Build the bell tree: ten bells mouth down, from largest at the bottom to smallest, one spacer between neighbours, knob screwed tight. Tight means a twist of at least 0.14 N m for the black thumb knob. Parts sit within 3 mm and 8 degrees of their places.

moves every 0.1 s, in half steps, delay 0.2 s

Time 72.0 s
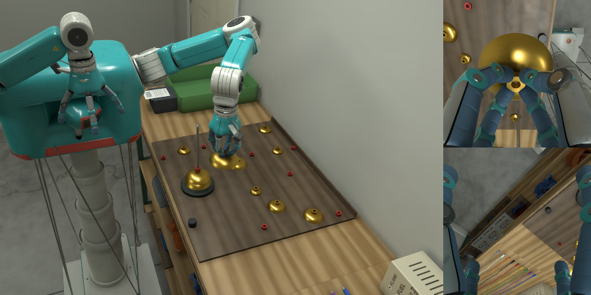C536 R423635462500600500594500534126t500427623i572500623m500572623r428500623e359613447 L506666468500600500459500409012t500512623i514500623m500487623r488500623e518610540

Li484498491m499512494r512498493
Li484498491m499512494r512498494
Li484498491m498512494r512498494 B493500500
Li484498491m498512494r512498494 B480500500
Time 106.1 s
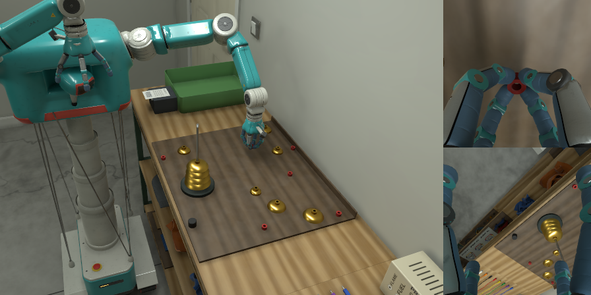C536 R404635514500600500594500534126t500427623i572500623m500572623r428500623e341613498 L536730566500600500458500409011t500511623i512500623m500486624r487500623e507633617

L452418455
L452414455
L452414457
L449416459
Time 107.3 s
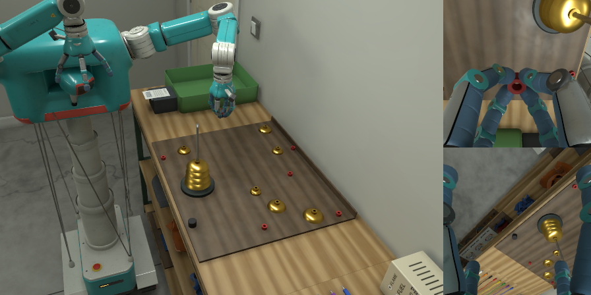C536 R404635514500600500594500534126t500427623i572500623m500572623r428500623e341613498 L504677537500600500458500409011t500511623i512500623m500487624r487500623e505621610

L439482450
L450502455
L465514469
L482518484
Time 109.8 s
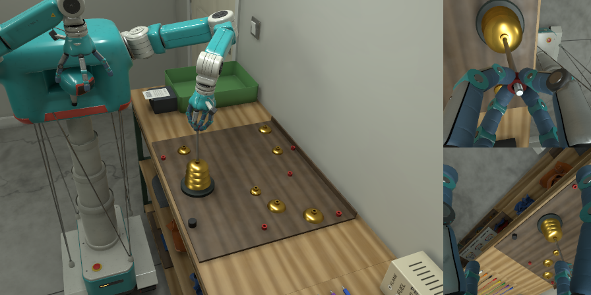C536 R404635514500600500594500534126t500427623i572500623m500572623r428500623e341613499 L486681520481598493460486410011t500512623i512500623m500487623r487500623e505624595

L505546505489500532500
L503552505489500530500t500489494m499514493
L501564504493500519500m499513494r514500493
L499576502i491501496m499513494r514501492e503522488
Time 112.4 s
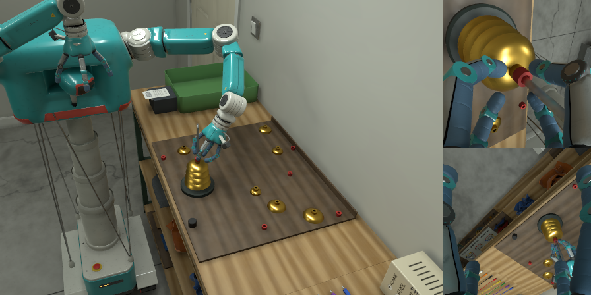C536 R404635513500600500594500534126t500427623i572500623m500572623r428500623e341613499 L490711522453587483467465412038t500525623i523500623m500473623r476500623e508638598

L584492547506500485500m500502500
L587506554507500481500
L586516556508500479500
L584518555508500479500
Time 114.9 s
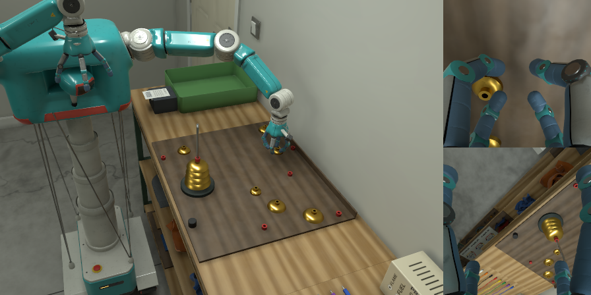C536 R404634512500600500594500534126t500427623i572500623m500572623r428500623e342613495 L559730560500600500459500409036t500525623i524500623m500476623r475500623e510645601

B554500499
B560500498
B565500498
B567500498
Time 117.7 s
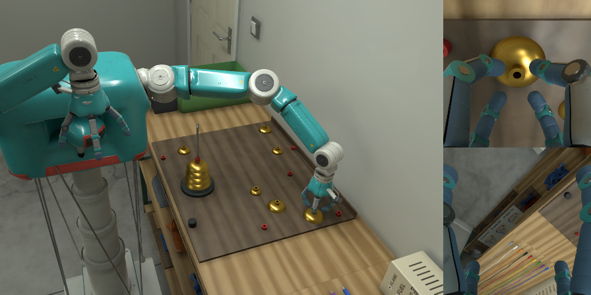C536 R431635437500600500594500533126t500427623i572500623m500572623r428500623e367613423 L586735486500600500459500409036t500525623i524500623m500476623r475500623e537647527

hold
hold
hold
L499498504t500495500i496500500m500505500r505500500
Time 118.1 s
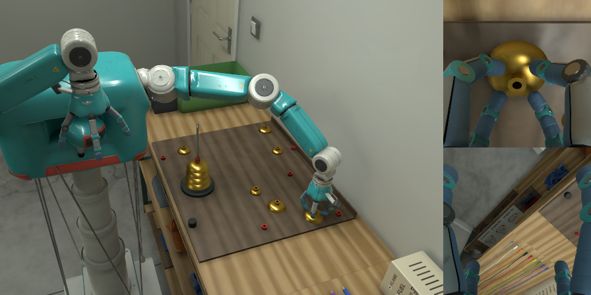C536 R431635437500600500594500533126t500427623i572500623m500572623r428500623e367613423 L586739486500600500459500409036t500525623i524500623m500476623r475500623e536649526

hold
Lt500495500i496500500m500505500r505500500
Lt500495500i495500500m500506500r505500500
L499498502t500495500m500505500r505500500
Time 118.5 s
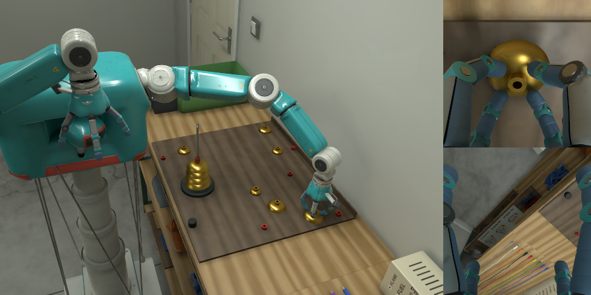C536 R431635437500600500594500533126t500427623i572500623m500572623r428500623e367613423 L586739486500600500459500409029t500521623i522500623m500479623r478500623e536649526

L499500502t500495500i495500500m500506500r505500500
Lt500495500i495500500m500506500r506500500
Lt500500499i495500500m500506500r506500500
Lt500500499i495500500m500507499r506500499
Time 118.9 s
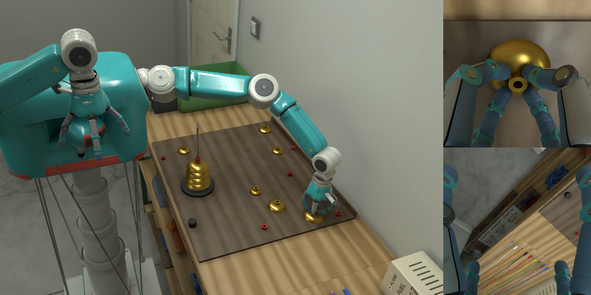C536 R431635437500600500594500533126t500427623i572500623m500572623r428500623e368613423 L586739487500600500459500409018t500516623i517500623m500484624r483500623e536650526

Li499500500m500508499r501500499
L498500499m500508499
L496496499m500508499
L496482499t500496499i495500498m500506497r506500498
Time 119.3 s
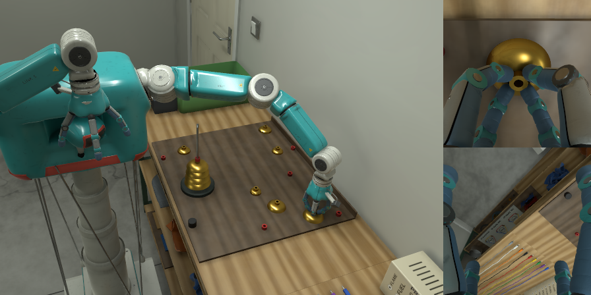C536 R431635437500600500594500533126t500427623i572500623m500572623r428500623e368613423 L586739487500600501459501409016t500517623i514500624m500487625r486500624e537649526

L496464501t500492496i490500495m500509494r511500495
L484440499t500488494i486500493m500514491r514500493
L467424499
L448420500r512501494
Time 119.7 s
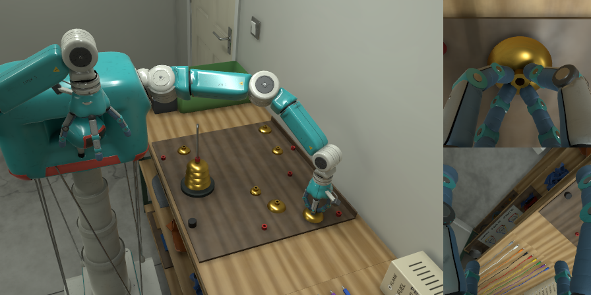C536 R431635437500600500594500533126t500427623i572500623m500572623r428500623e368613423 L585736487500600501459501409014t500518624i513500623m500490624r487500623e537647527

L432424499r512501494
L424426497i488501494r512501494
L423426495
L423426495i488501494r512501494
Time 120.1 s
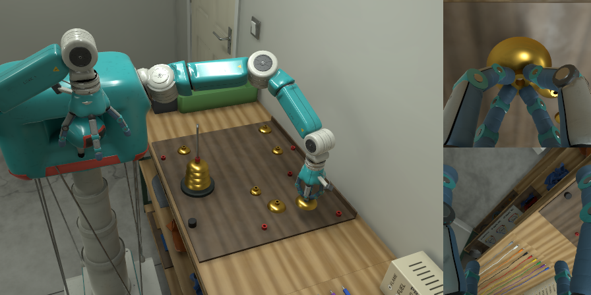C536 R431635437500600500594500533126t500427623i572500623m500572623r428500623e368613423 L575720486500600500459500409013t500517624i512500623m500491624r488500623e535634538

L424426497i488501494r512502494
L423426499i488501494r512502494
L421426500i488502494r512502494
L420424498i488502494r512502494
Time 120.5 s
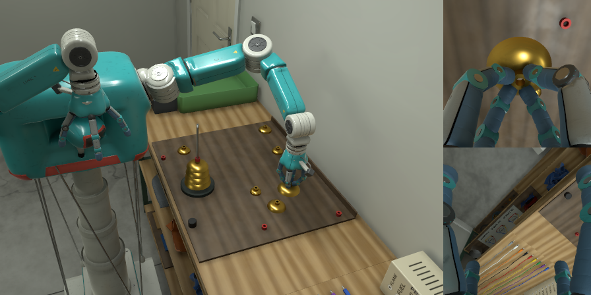C536 R431635437500600500594500533126t500427623i572500623m500572623r428500623e368613423 L558705485500600500459500409013t500517624i512500623m500491624r488500623e532626548

L420424496i488502494r512502494
L420426496i488502494r512503494
L418428497i488502494r512503494
L418430497i488503494m500512493r512503494
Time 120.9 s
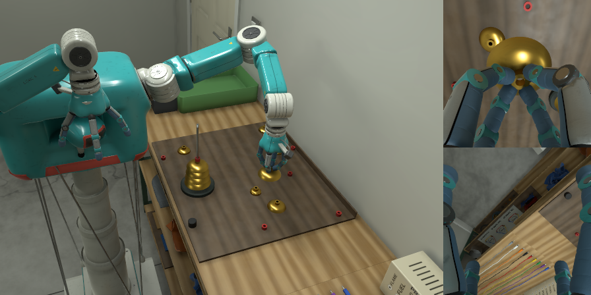C536 R431635437500600500594500533126t500427623i572500623m500572623r428500623e368613423 L541689484500600500459500409013t500517624i512500623m500491624r488500623e528622554

L415434499i488503494r512503494
L411442498i488503494r512503494
L407452497t500488494i488503494r512503494
L416464497i488503494r512503494
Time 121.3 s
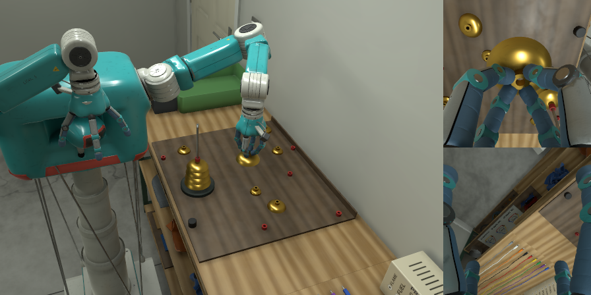C536 R431635437500600500594500533126t500427623i572500623m500572623r428500623e368613423 L523675483500600500459500409013t500517624i512500623m500491624r488500623e527620556

L428476496i488503494r512503494
L444484499i488503494r512504494
L459490499i488503494m500511494r512504494
L477494500i488503494r512504494
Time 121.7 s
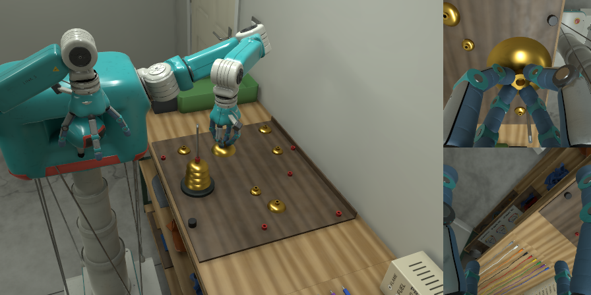C536 R431635437500600500594500533126t500427623i572500623m500572623r428500623e368613423 L505667483500600500459500409013t500517624i512500623m500491624r488500623e529620551

Li488503494r512504494
Li488504494r512504494
L499498502i488504494r512504494
Li488504494r512504494 B499500500
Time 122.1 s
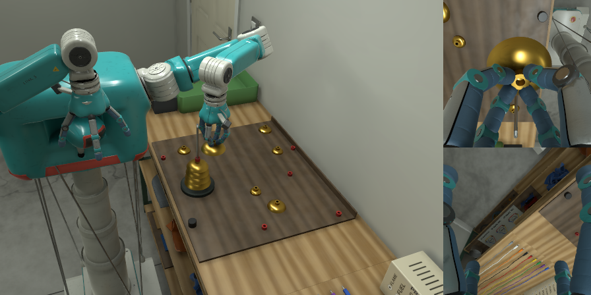C536 R431635437500600500594500533126t500427623i572500623m500572623r428500623e368613423 L499666482500600500459500409013t500517624i512500623m500491624r488500623e530620548

Li488504494m500510494r512504494 B492500500
Li489504494r511504494 B478500500
L497494510498500499500i489504494r511504494 B464500500
Li488504494r511504494 B453500498
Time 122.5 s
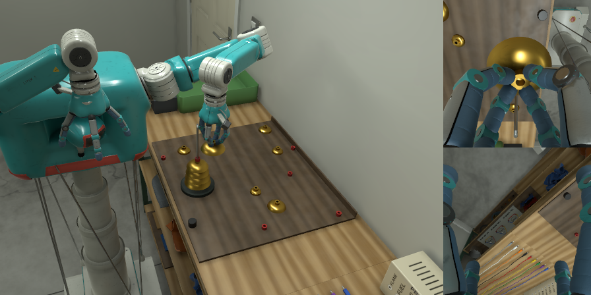C536 R430635438500600501594500534126t500427623i572500623m500572623r428500623e367613424 L499667484499600501459501409013t500517624i512500623m500491623r488500623e529620549

Li489504494m500510495r511505495 B446501498
Lt500487493i489504494r511505494 B444501498
Li489504494r511505494 B447501498
Li489505494r512505494 B455501499
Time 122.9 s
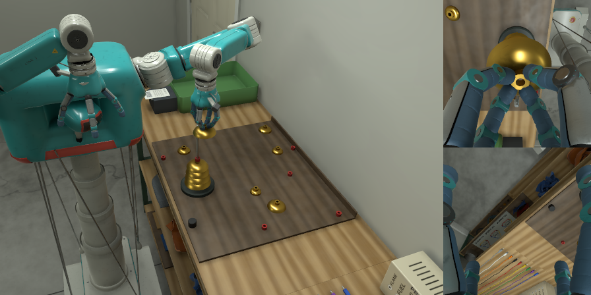C536 R423634460500600500594500534126t500427623i572500623m500572623r428500623e361613442 L491666505500600500459500409013t500517623i512500623m500491623r488500623e522620568

Li489505494r512505494 B466500499
Li489505495r512505495 B481500500
L502498492i489505495r512504495
Li489505495r512504494
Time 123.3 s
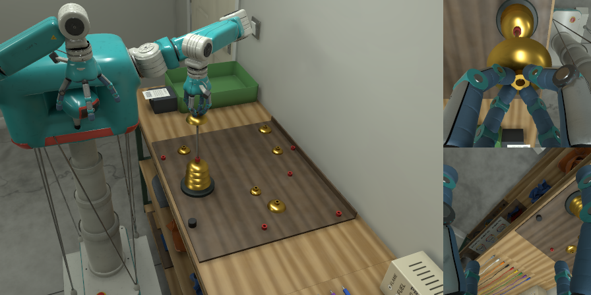C536 R417634477500600500594500533126t500427623i572500623m500572623r428500623e354613460 L485666522500600500459500409013t500517623i512500623m500490624r488500623e516620585

Li489505494r512504494
Li489505494m500510495r512504494
Li488505494r512504494
Li489505494r512504494
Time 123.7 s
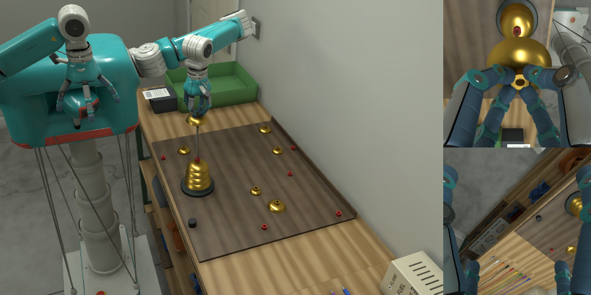C536 R417635476500600500594500533126t500427623i572500623m500572623r428500623e353613462 L486667521500600500459500409013t500517623i512500623m500490624r488500623e515620587

Li489505494r512504494
Li489505494r512505494
Li489505494r512505493
Li489505494r512505493
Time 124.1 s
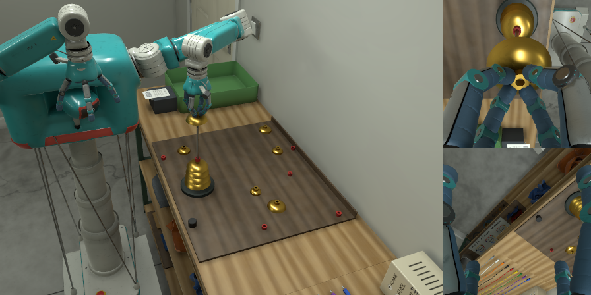C536 R417635476500600500594500533126t500427623i572500623m500572623r428500623e353613462 L486667521500600500459500409013t500517623i512500623m500490624r488500623e515620587

L500508500i489505494r512505493
R500498500 L501524498i489505494r512505494
L499530498i489505494m499509495r512505494
L498524499i489505494m499509495r512505494
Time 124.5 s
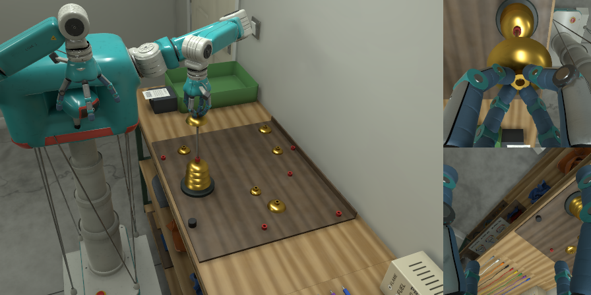C536 R417635476500600500594500533126t500427623i572500623m500572623r428500623e354613462 L486668521500600500459500409013t500517623i512500623m500490624r488500623e516620587

L499514502i489505494m499509495r512505494
Li489505494m499509495r512505494
Li489505494m499509495r512505494
Li489505494m499509495r512505494
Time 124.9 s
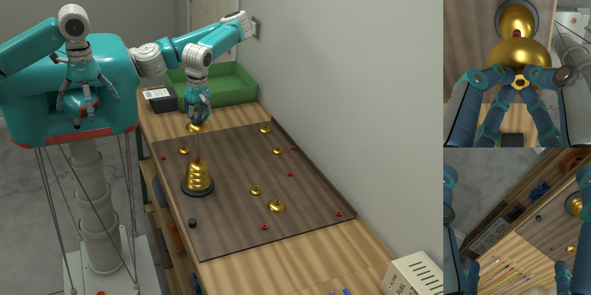C536 R417635476500600500594500533126t500427623i572500623m500572623r428500623e354613462 L486674520500600500459500409013t500517623i512500623m500490624r488500623e516621586

Li489505494m499509495r512505494
L499496502i489505494m499509495r512505494
L500500506i489505494m499509495r512505494
L500504506i489505495m499509496r512505494
L501504504i489505495m499509496r512505494
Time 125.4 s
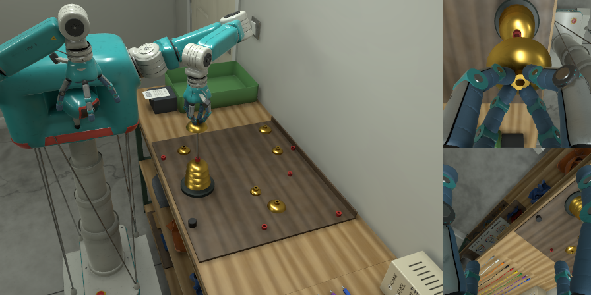C536 R417635476500600500594500533126t500427623i572500623m500572623r428500623e354613462 L486674521500600500459500409013t500517623i512500623m500490624r488500623e516621586

L499504502i489505495m499509496r512505494
L499506502i488505494m499509495r512504494
L499504502i488505494m499509495r512504494
Li488505494m499509495r512504494
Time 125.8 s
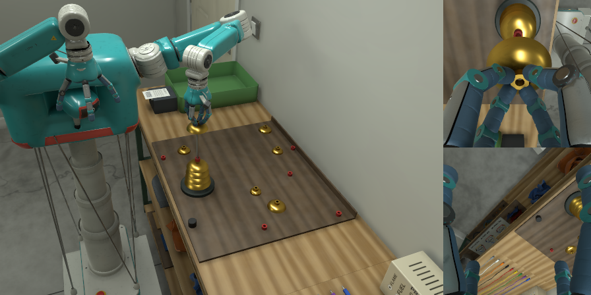C536 R417635476500600500594500533126t500427623i572500623m500572623r428500623e354613462 L486675521500600500459500409013t500517623i512500623m500490624r488500623e516621587

Li488505494m499509495r512504494
Li488505493m499509495r512504494
Li488505493m499509495r512504494
L500502500498500508500i488505494m499509496r512504494
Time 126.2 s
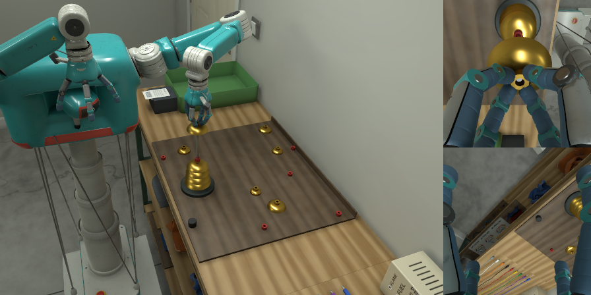C536 R417635476500600500594500533126t500427623i572500623m500572623r428500623e354613462 L486676521500600500459500409013t500517623i512500623m500490624r488500623e516621587

L502512501492500521500i489505494m499509495r512504494
L503520503487500530500i489505494m499509495r512504494
L503524503487500532500i488505494m499509495r512504494
L501528502489500532500i488505494m499509496r512504494
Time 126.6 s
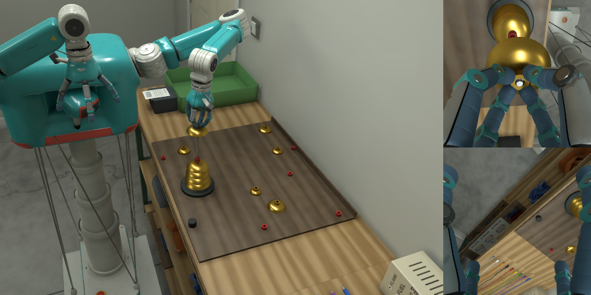C536 R417635476500600500594500533126t500427623i572500623m500572623r428500623e354613462 L486678521490599497459493409013t500517623i512500623m500490624r488500623e515621590

L503534503489500532500i488505494m499509496r512504494
L504542501487500532500i489505495m499508497r513505494
L502552501487500532500i490505495m499508497r513505493
L499552502491500524500i490506495m499510495r511499494
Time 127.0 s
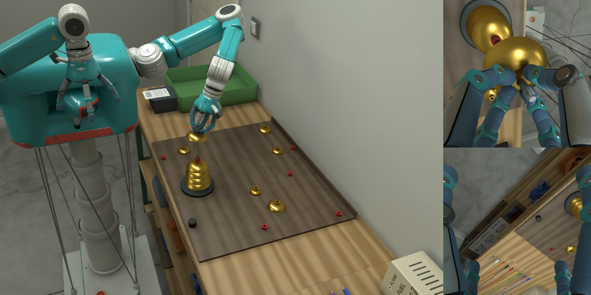C536 R417635476500600500594500533126t500427623i572500623m500572623r428500623e354613461 L487685521467594488463475410011t500515622i511500622m500491623r489500623e512620598

L498554501t500492496i491506495m499511494r512499493
L496556501i492506495m499510494r512499493
L494556498i492506496m499509495r512499493
L494550498i493506496m499509495
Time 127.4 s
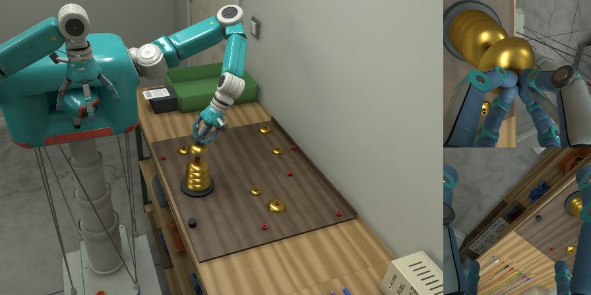C536 R417635476500600500594500533126t500427623i572500623m500572623r428500623e354613461 L487696521455587482467465412007t500513621i509500621m500492623r490500622e512621598

L494542498i493506497m499508496r512499494
L494532500i494506497m499508496r511499494
L494522500i492500495m500511493r510500495
L492514500
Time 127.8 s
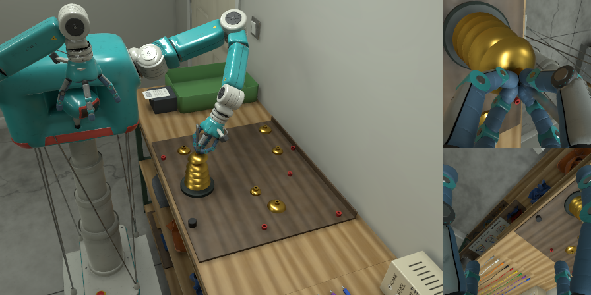C536 R417635476500600500594500533126t500427623i572500623m500572623r428500623e354613462 L488706521455587482467465412006t500512621i508500621m500493622r491500621e514623594

hold
hold
Lt500494497
Lt500497499i497500499m500505498r505500498
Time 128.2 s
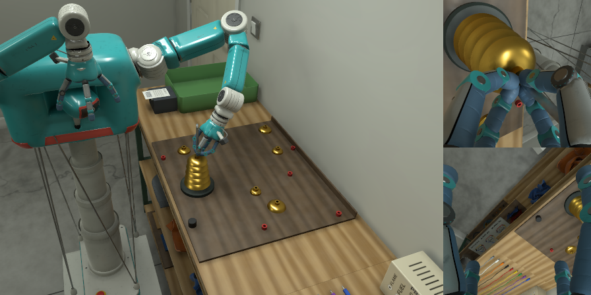C536 R417635476500600500594500533126t500427623i572500623m500572623r428500623e354613462 L488708521455587482468465412004t500512621i506500620m500495621r491500621e515624593

L492500500t500501500i501500500m500499500r500500501
Lt500502500i501500500m500498500r498500500
Lt500503500i502500500m500497500r497500500
L494500500t500503500i503500500m500497500r496500500
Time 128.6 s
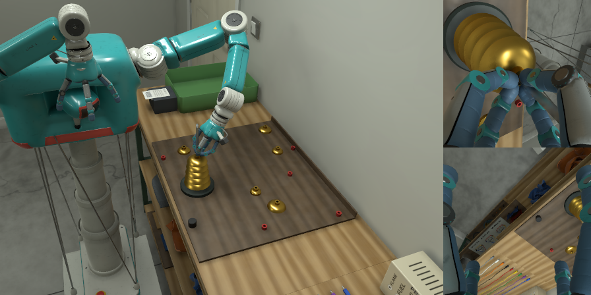C536 R417635476500600500594500533126t500427623i572500623m500572623r428500623e354613461 L488708521455587482468465412007t500513621i508500621m500493622r490500622e515624593

L498498501t500509500i513500501m500485500r490500500
L507492506t500509501i516500502m500481501r489500501
L520482512t500505501i513500502m500485501
L541474518501500498500t500502501i506500501m500493501r495500501
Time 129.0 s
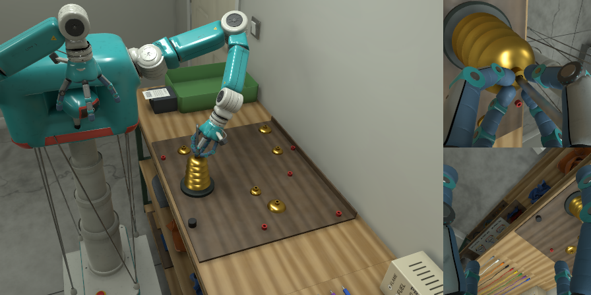C536 R417635476500600500594500533126t500427623i572500623m500572623r428500623e354613462 L487708521454587483467465412022t500520621i515500621m500485621r483500622e515624593

L560472523501500496500t500501501i502500501m500499501
L580482525503500490500
L592498526506500487500
L595512523506500485500
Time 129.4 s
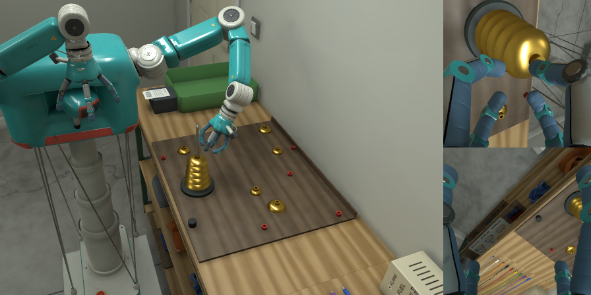C536 R417635476500600500594500533126t500427623i572500623m500572623r428500623e354613462 L498704525457588483466467412036t500524623i524500623m500475623r476500623e513622597

L595522519507500483500
L593528516507500481500
L591530516507500481500
L593530516508500479500
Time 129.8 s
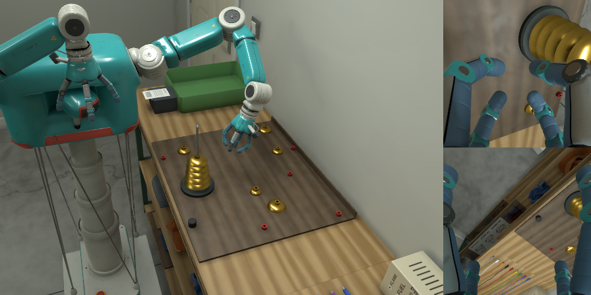C536 R417635476500600500594500533126t500427623i572500623m500572623r428500623e354613461 L519707530467594487463475410035t500524623i524500623m500476623r476500623e513622597

L593530516508500479500
L591530516506500479500
L591530517505500481500
L591532517507500481500
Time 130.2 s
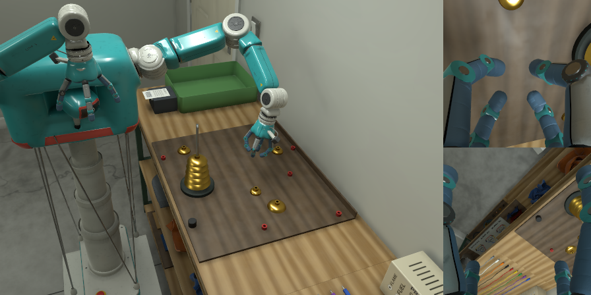C536 R417635476500600500594500533126t500427623i572500623m500572623r428500623e354613461 L539715533481598493460486409035t500524623i524500623m500476623r476500623e516626592

L591534517507500481500e515526461
L585538514504500485500
L578538510504502487500
L561544513503500490500
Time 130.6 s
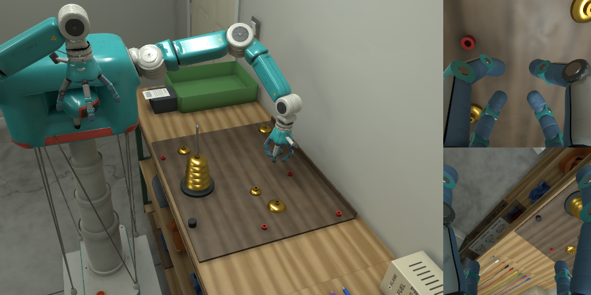C536 R417635476500600500594500533126t500427623i572500623m500572623r428500623e354613461 L560723537494600498459495409035t500524623i524500623m500476623r476500623e519632585

L543540510502500492500
L524534505
L510526503
L504512501
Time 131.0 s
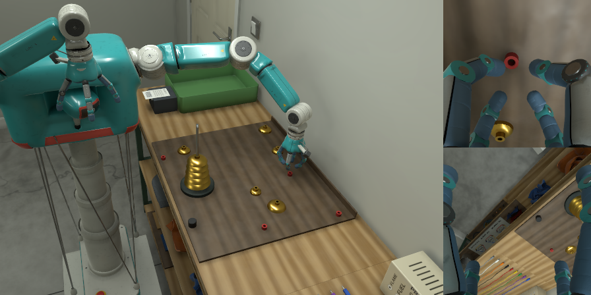C536 R417635476500600500594500533126t500427623i572500623m500572623r428500623e354613462 L572732539500600500459500409035t500524623i524500623m500476623r476500623e522640577

hold
hold
hold
hold
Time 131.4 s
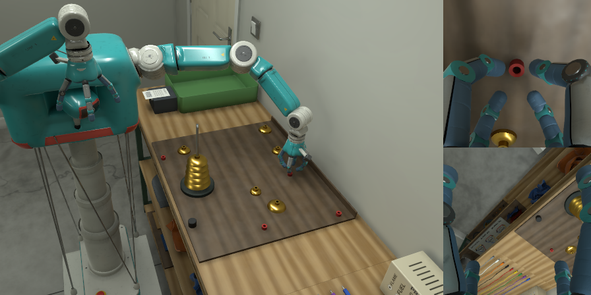C536 R417635476500600500594500533126t500427623i572500623m500572623r428500623e354613462 L573735539500600500459500409035t500524623i524500623m500476623r476500623e522643574

L499518502
L499534504
L499532504
L501516502
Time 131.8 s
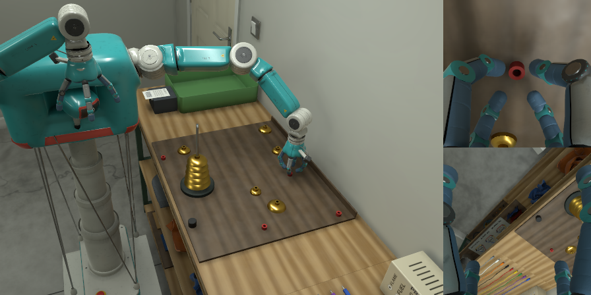C536 R417635476500600500594500533126t500427623i572500623m500572623r428500623e354613462 L573738539500600500458500409035t500524623i524500623m500476623r476500623e522644574

L500504500
hold
hold
L499498502t500497500i496500500m500504500r503500500
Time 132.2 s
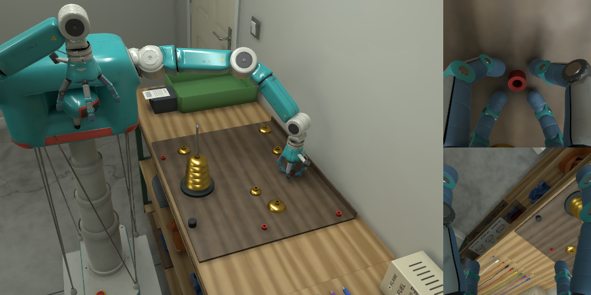C536 R417635476500600500594500533126t500427623i572500623m500572623r428500623e354613462 L573742539500600500459500409035t500524623i524500623m500476623r476500623e523647572

L499500502t500496500m500505500r504500500
Lt500496500i496500500m500505500
Lt500496500i495500500m500505500r504500500
Lt500496500m500505500r504500500
